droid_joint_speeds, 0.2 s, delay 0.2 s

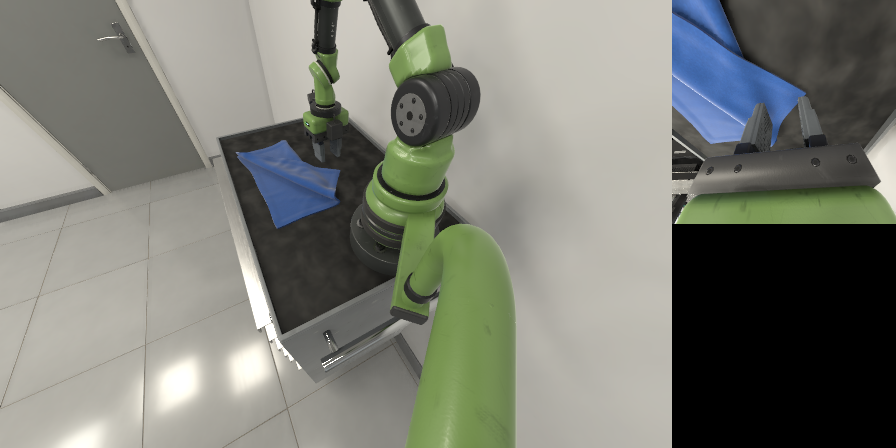R joints 40 47 120 -3 16 -6, 206 -173 67, -1 2 -100, -64 -77 -1, 35. Camera 24 308 401, 20 -60 -78, -95 -31 0

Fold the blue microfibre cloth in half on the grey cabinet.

[0.02, 0.02, 0.02, 0.01, -0.05, 0.00, 0.63]
